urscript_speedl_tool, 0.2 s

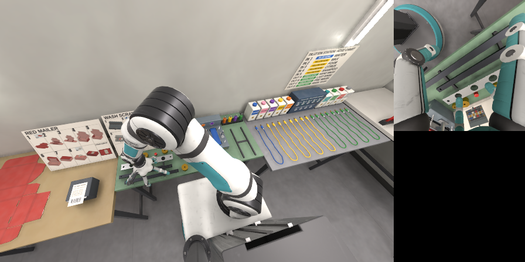R -284 780 254, 0 100 0, -23 0 97, 124, tips 0 -72 147, 113 -36 129, 40 55 146, -41 56 147, -113 -37 129. Base. Head -14 54. Camera 872, 0 81 58, 100 0 0

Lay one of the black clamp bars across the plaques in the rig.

speedl(in_tool([0.000, 0.003, 0.027, 0.00, -0.01, -0.04]), a=5)
rq_move(82)
set_thumb([0.000, 0.021, 0.000])
set_index([0.000, 0.000, 0.000])
set_middle([-0.022, -0.026, 0.000])
set_ring([0.018, -0.028, 0.000])
set_little([0.000, 0.000, 0.000])
set_base([0.000, 0.000, 0.00])
set_head([0.00, 0.00])
